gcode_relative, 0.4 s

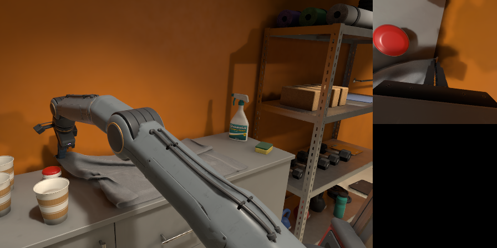R 857 -562 924, 42 -35 -83, 64 -54 55, 5. Camera 190 274 1349, 17 -94 -28, -98 -19 3

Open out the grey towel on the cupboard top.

G91 G1 X-4.5 Y-5.0 Z-23.7 A1.2 B1.3 C0.2 S0.0
